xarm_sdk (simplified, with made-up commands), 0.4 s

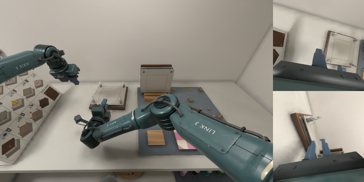R 595 51 57, 97 -23 -10, 9 -2 100, 22. L 699 189 139, 39 -17 -90, -23 -97 9, 0. Base. Head -12 38. Camera 114 -17 494, 77 -16 -61, -20 -98 0
right.set_servo_cartesian([594.7, 51.1, 56.7, 95.6, 0.0, 76.8])
right.set_gripper_position(167)
left.set_servo_cartesian([698.9, 188.6, 138.8, 174.4, -24.8, -11.0])
left.set_gripper_position(0)
base.move(0.0, 0.0, 0.0)
head.move(-11.5, 37.8)

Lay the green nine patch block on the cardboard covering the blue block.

right.set_servo_cartesian([582.1, 53.3, 57.6, 95.6, 0.0, 76.7])
left.set_servo_cartesian([699.0, 188.6, 138.6, 174.4, -24.8, -11.0])
head.move(-11.4, 37.8)
